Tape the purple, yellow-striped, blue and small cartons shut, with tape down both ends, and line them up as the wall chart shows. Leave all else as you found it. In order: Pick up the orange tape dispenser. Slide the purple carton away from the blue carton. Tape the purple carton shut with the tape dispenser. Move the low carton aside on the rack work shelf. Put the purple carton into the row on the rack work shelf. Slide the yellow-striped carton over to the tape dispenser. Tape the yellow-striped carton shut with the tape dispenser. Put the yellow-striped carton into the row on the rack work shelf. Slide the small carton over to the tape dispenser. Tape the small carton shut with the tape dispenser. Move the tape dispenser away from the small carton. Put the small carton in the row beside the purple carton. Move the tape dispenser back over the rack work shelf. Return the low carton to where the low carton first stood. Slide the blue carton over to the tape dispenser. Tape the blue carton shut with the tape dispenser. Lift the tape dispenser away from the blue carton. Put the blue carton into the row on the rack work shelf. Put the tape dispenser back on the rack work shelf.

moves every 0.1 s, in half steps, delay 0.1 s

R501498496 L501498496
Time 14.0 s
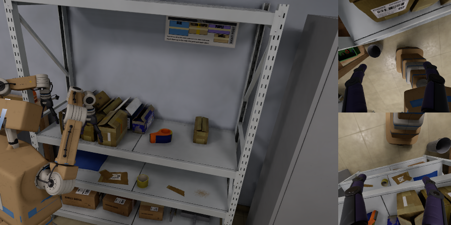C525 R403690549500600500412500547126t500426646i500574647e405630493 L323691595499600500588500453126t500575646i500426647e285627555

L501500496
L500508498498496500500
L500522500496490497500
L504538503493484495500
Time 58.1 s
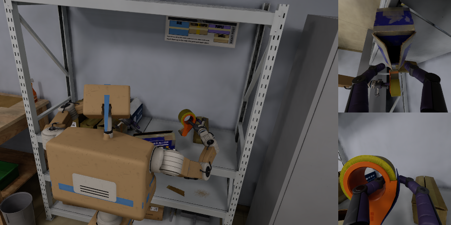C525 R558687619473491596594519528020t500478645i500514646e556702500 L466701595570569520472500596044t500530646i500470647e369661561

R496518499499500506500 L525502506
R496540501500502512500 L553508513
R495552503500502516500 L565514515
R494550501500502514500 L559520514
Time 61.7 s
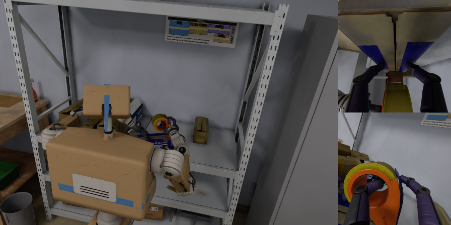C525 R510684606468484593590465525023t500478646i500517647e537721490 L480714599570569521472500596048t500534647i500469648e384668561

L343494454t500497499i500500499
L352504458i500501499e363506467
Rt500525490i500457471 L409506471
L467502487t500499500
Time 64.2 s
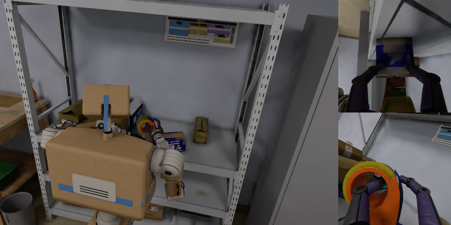C525 R484685599461475589585453524023t500477646i500516647e524726486 L475725598587544524473500596044t500530646i500470646e366689554

R462496485 L510498499i500500501
R467494487e482502500
R473494490
R485494494 Lt500501501
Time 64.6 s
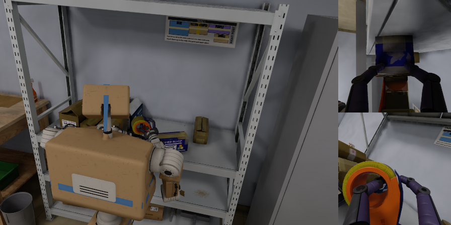C525 R476685596461473588585454524022t500477646i500516647e518727485 L478725599589537525473500596043t500530646i500471646e367692553

R493494495 L500498498500500500500i500499501
hold
hold
R487496494498502502500 Lt500501500
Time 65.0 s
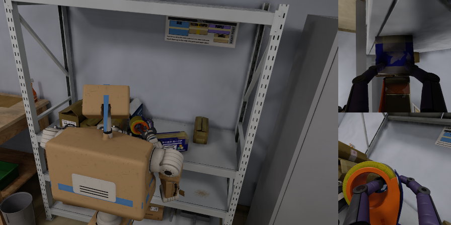C525 R474685596461473588585454524023t500477646i500516647e518727485 L478725599589537525473500596043t500530647i500471647e367692553

R477496491494506497500
R491494495497506481500 L501498496
R512492500501506466500 L497498495
R516492500502504474500 L473492488i500499500
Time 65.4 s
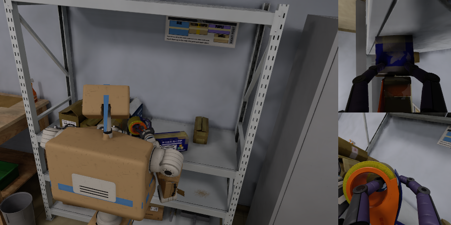C525 R472685595462478590583448523022t500477646i500515646e516727485 L478725599589537525473500596044t500531646i500470647e367692553

R508494499t500528487i500461474 L442484480
L407470471
R497496495500500500500 L386456466e389466473
R489498494503500492500 L374440463499502504500i500501500
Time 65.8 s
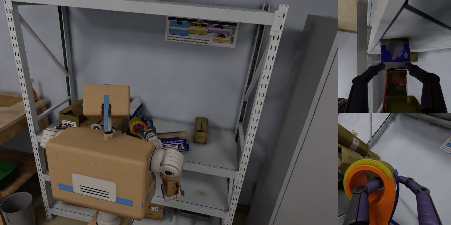C525 R474685596461482590576439521021t500475647i500513645e519726487 L466722595589537526472500596045t500531646i500469647e355691550

R479504491507500481500 L368426462497502508500
R463512487511500463500t500529488i500462476 L380422463497502510500
R450522483515500448500 L397424468496502514500
R440536480519500436500 L423426475496502516500
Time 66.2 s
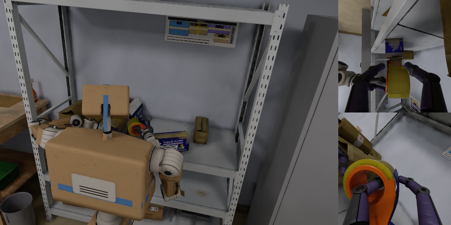C525 R468687594458484590566427518021t500475646i500513645e519726487 L440708588587541526472500596044t500531646i500470647e331678541

R438546479520500428500 L448430483494502513500
R442558480521500424500 L469444488494502511500
R450568483521500422500 L485462494496502512500
R459578486521500420500 L494478497
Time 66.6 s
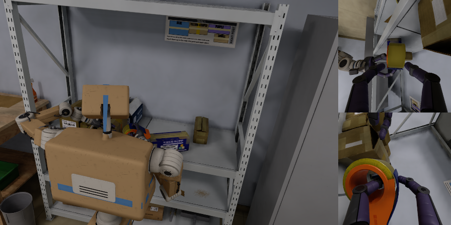C525 R455697590453494588522402505021t500475647i500513645e519726487 L427695584583550524472500596044t500531646i500470647e324667536

R473574490520498428500
R491552493513498451500
R506526497505500476500t500530487i500463477
R512512500500498498500
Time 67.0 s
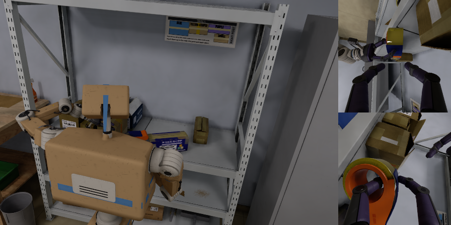C525 R448713589452506588472404491021t500475647i500512645e521726488 L426693584582552523473500596044t500531646i500470647e324665537

R510512499496496512500
R510516499493498519500
R510516499495500522500
R512512500495500522500
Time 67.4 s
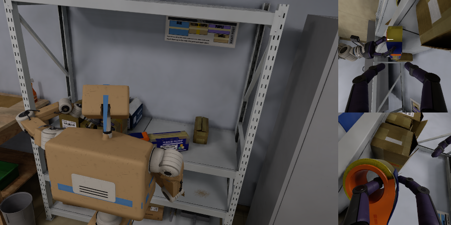C525 R450717589451505587477403492021t500475646i500513645e522726487 L426693584582553523473500596044t500531646i500470647e324665537

R514504502493500521500
R516498502493500521500e506498501
R516496500495500522500
R516496500495500522500
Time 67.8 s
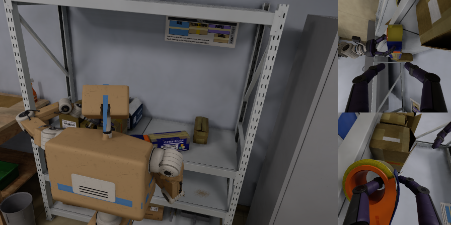C525 R453718590450501587492400497021t500476646i500513645e523727485 L426693584582553523473500596044t500531646i500470647e324665537

R514500502493500521500
R502498498495500520500
R489494494496500518500
R475486491499502510500
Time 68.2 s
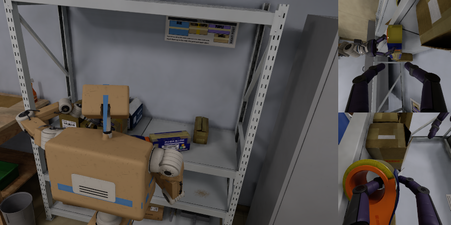C525 R455718590450498587506400501021t500476646i500513645e523727484 L426693584582553523473500596044t500531646i500470647e324665537

R471474488500504500500
R483438479500502502500
R500398472496502512500
R528380459495500520500t500530486i500464477
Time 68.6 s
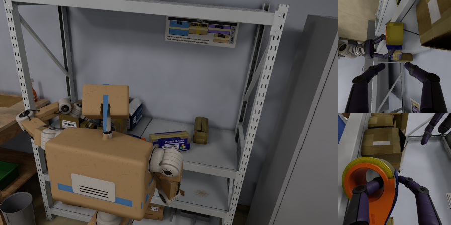C525 R450712588452497588510400502020t500475647i500512645e518728483 L426693584582553523473500596044t500531646i500470647e324665537

R551382450494500525500
R570396447494500525500e549496495
R575412452495500524500e563492499
R550448471498500514500
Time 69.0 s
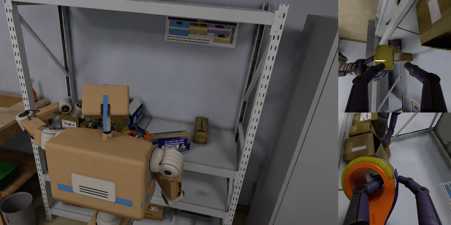C525 R460689579453494588526404507020t500476646i500512645e524728482 L426693584582552523473500596044t500531646i500470647e324665537

hold
R502494498
hold
hold
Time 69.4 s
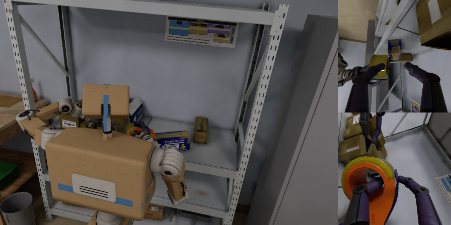C525 R466683575453492588532405509020t500476646i500513645e529727482 L426693584582552523473500596044t500531646i500470647e324665537

hold
R505498497 L505496495
R506500497i500464478 L507496495
hold
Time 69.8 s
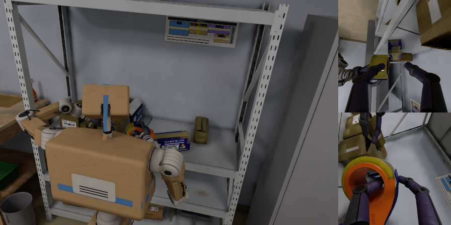C525 R466683575453492588532405508020t500476646i500513645e529727482 L426693584582553523473500596044t500531646i500470647e324665537

hold
R502496498
hold
L498496500500498500500t500504500i500496500
L464484511500482498500t500515500i500484500
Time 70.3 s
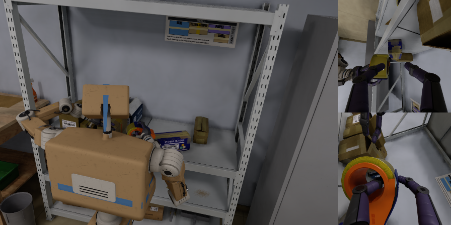C525 R467683575453492588532405508020t500476646i500513645e530727481 L426692584582553523473500596044t500531646i500470647e324665538

L424472526500462498500t500527500i500472500
L403466531499452496500t500534499i500464499
L400464535499448496500t500527499i500471499
L404466535499450496500t500514500i500482499
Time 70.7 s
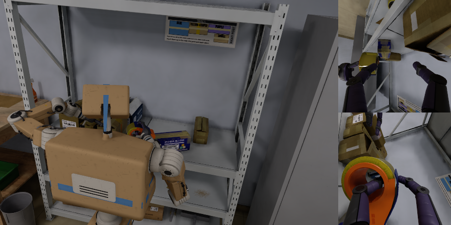C525 R467683575453492588532405508020t500476646i500513645e530727481 L412688589575551541451501587095t500557647i500445648e317662528

L402464537501450496500t500506500
L400464539500448498500t500504500
Ri500465479 L402464539498448498500t500503499
L402464539499448496500t500501500
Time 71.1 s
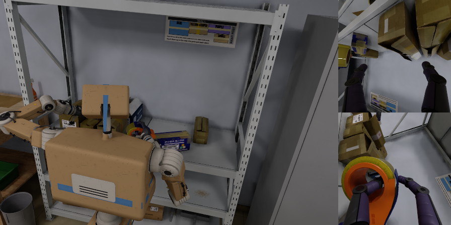C525 R467683575453492588532405508020t500476646i500513645e530727481 L391681598557549566423504563126t500573646i500427647e311659517

L408466536499452496500t500499500
L443478520500468498500
L479490507
hold
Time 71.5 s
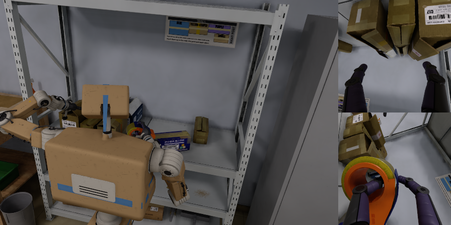C525 R467683575453492588532405508020t500476646i500513645e530727481 L372675605535549580407507536126t500574646i500427647e310657515

hold
hold
B501496497
B503489490
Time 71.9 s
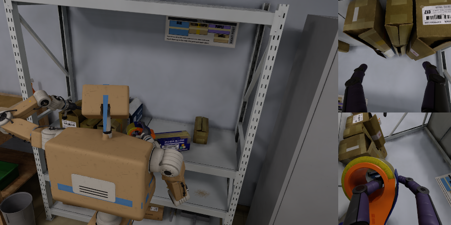C525 R467683575453492588532405508020t500476646i500513645e530727481 L371675606533549581406507535126t500573646i500427647e310657515

B506482482
B509474475
B512465467
B514458460
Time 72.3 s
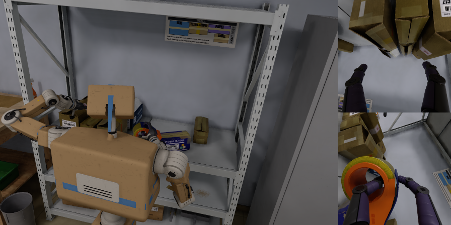C525 R479683575458492590532405507020t500476646i500513645e539727478 L386675610537549579408507539126t500573646i500427647e321657523

B515452454
B516446449
B518440445
B519437441
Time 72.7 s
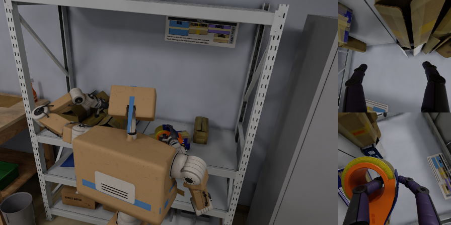C525 R515683570470492595533405502020t500476646i500513645e561727466 L427675617548549573414507551126t500573646i500427647e351657540

Rt500530486i500465480 B520433437
B520431435
B520432436
B520430435
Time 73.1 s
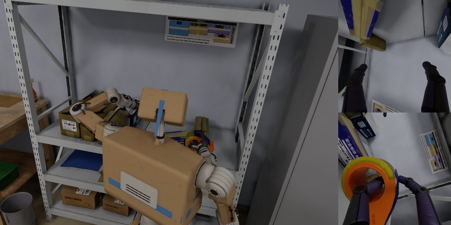C525 R562683557488492599533406497020t500476646i500513646e588727446 L484675619560549563425507566126t500573646i500427647e394657556

B520432437
L499496496 B519434438
B518440443
B517443447
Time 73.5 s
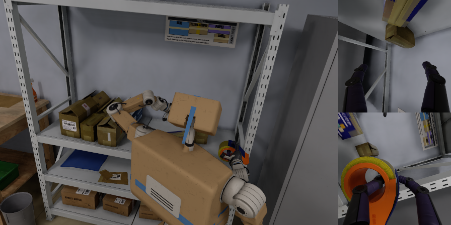C525 R607683533507492599531406490020t500476646i500513646e611727420 L542675609571549551439507579126t500573646i500427647e442657564

B516448452
B514456458
B512462464
B509469471
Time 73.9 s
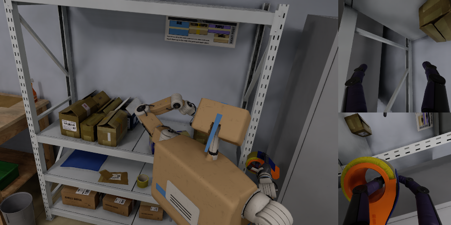C525 R638683510521492597530406486020t500476646i500513646e626727398 L584675594577549540451507587126t500573646i500427647e479657565

B507478479
B505486487
hold
hold
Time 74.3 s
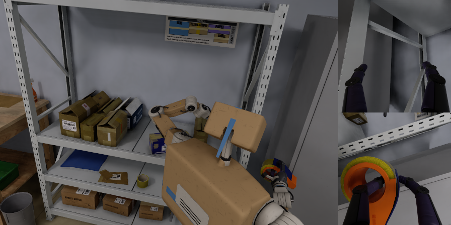C525 R651683497527492596529406484020t500476646i500513646e631727386 L603675585580549535456507590126t500573646i500427647e496657563

hold
hold
hold
hold
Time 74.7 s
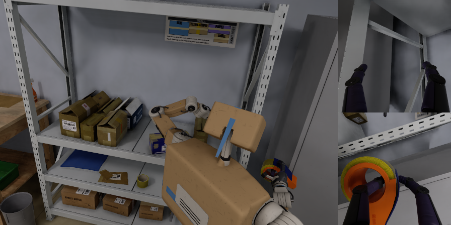C525 R651683498528492596528405484020t500476646i500513646e632727386 L603675586580549535457507590126t500573646i500427647e497657563

hold
hold
L472522543495478505500
L448546588492454511500
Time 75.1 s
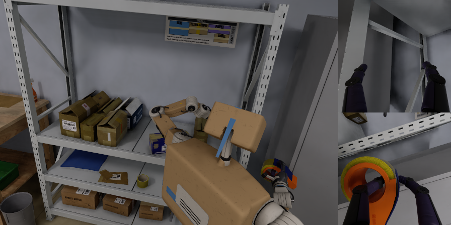C525 R651683498528492596528405484020t500476646i500513646e632727386 L603675586580549535457507590126t500573646i500427647e497657563

L443552603490446513500
L450550600490446513500
L452548598492446513500
L454546597492448513500
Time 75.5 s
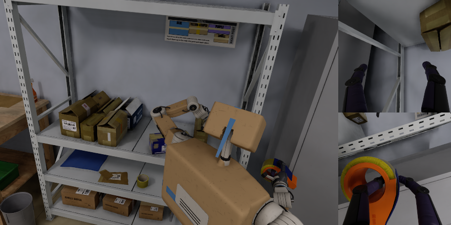C525 R651683498528492596529405484020t500476646i500513646e632727386 L591687609557559558425508566126t500574646i500427647e502659565

L457544595492450513500
L462542588492452511500
L468536574495458509500
L471530563497464510500
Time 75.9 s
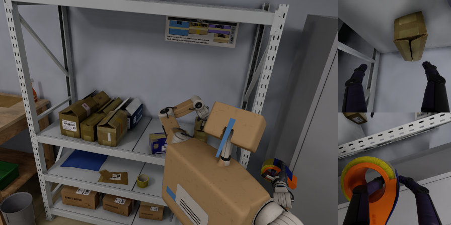C525 R651683498528492596529405484020t500476646i500513646e632727386 L583696628532566568408505539126t500574646i500427647e511661568

L475522549497470508500
L481516538497476506500
L489508525499484504500
L492504513500490502500
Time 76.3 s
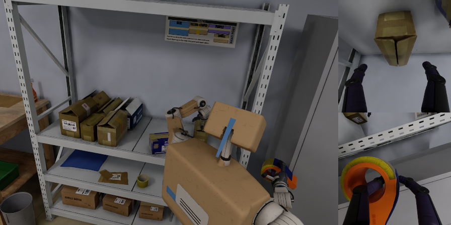C525 R651683498528492596529405484020t500476646i500513646e632727386 L578702639514570570402501518126t500574646i500427647e520663569

hold
L498496500
L500494498502500500500
hold
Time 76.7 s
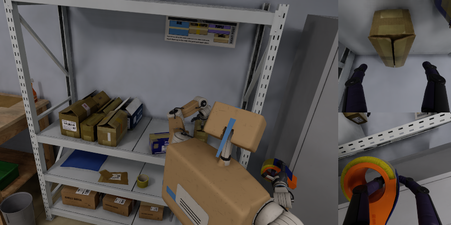C525 R651683498528492596529405484020t500476646i500513646e632727386 L577703642510571570401500514126t500574646i500427647e523663569

L502500502
L509522538
L515544571
L513554568
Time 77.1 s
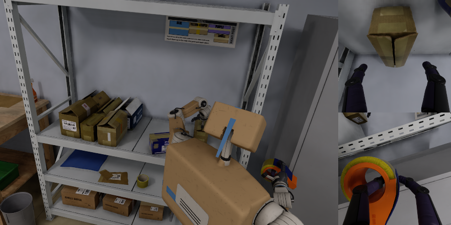C525 R651683498528492596528405484020t500476646i500513646e632727386 L578705645510570570401500514126t500574646i500427647e524663569

L508554545
L503552523
L500546512
L499528504
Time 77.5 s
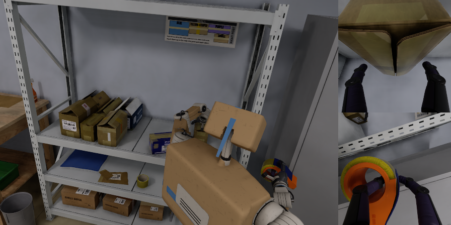C525 R651683498528492596529405484020t500476646i500513646e632727386 L580718657510571570401500514126t500574646i500427647e532667569

L498508498
L499498496502500500500
hold
Lt500495500i500504500
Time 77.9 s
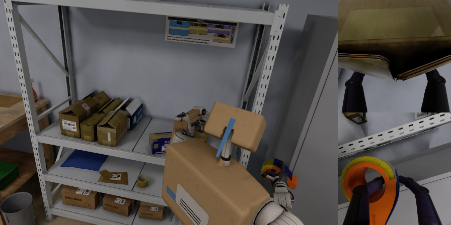C525 R651683498528492596529405484020t500476646i500513646e632727386 L580722658510570571401500514126t500574646i500427647e533669569

hold
Rt500530485i500465480 Lt500495500i500504500
Lt500497500i500504500
Lt500497500
Lt500497500i500504500
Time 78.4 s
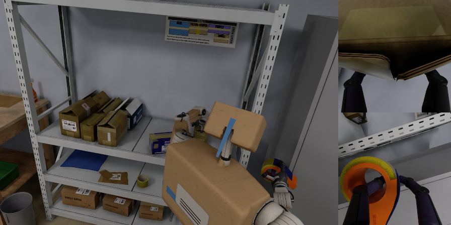C525 R651683498528492596528405484020t500477645i500514646e632727386 L580722658510570571401500514117t500567646i500433647e533669569

Lt500497500i500503500
Rt500529487i500463479 Li500503500
Lt500498499i500503499
Lt500503499i500503499
Lt500503500i500503500
Li500505500
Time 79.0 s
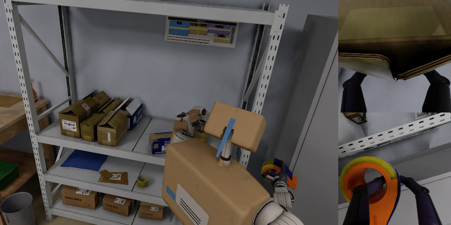C525 R651683498528492596529405484020t500478645i500514647e632727386 L580722658510570571401500514108t500564646i500440647e533669569

Li500505500
hold
Li500505500
Li500505500
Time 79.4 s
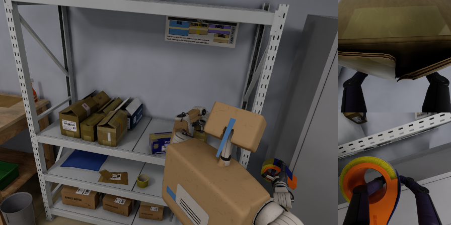C525 R651683498528492596529405484020t500478645i500514647e632727386 L580722658510570571401500514106t500566646i500444647e533669569

Lt500497500i500502500
Lt500489501i500511501
Lt500482502i500521500
Lt500480502i500529499
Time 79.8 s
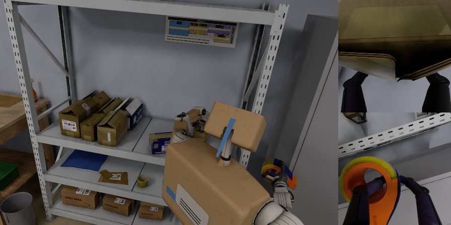C525 R651683498528492596529405484020t500478645i500514647e632727386 L580722658510570571401500514100t500562646i500446646e533669569

Lt500483502
Lt500482501i500531498
L501492494
L501486494i500530498
L499482496e508486501
L499478496
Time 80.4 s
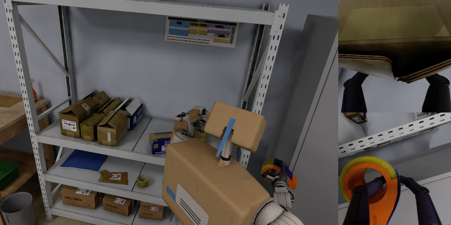C525 R651683498528492596529405484020t500478645i500514647e632727386 L580721658510570571401500514097t500560646i500446647e533669569

L499472496
Rt500528487i500463478 L499470496
L499472496
L499480496
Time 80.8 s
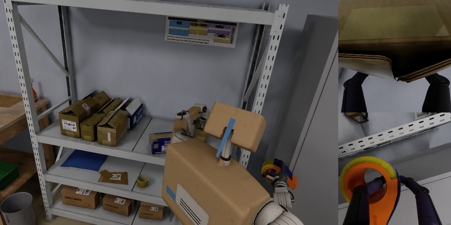C525 R651683498528492596528405484020t500477645i500514647e632727386 L580717658510570571401500514097t500560646i500446647e533666569

hold
hold
hold
L521496452500502500500
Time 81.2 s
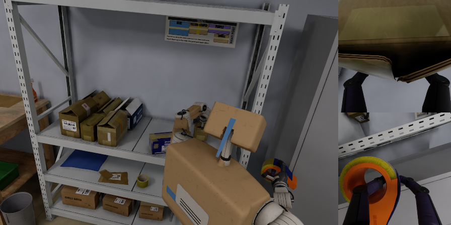C525 R651683498528492596529405484020t500477645i500514647e632727386 L580715658510570571401500514097t500560646i500446647e533665569

L541494407500504500500
L550492388500506500500
L549494390
L552498388498504500500
